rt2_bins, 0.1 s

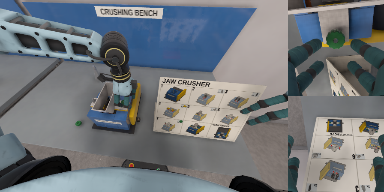R 284 -369 271, 0 0 -100, 0 100 0, 112, tips 19 -66 131, 19 66 131, -19 66 131, -19 -66 131. L 357 98 200, 0 0 -100, 99 -15 0, 38, tips 19 27 131, 19 -27 131, -19 -26 131, -19 26 131. Camera 126 5 543, 60 5 -79, 9 -100 0

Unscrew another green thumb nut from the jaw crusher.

0 128 128 128 128 128 128 0 128 128 128 128 128 128 128 128 128 128 128 128 127 128 126 128 128 114 176 128 133 129 128 121 129 128 120 129 128 136 129
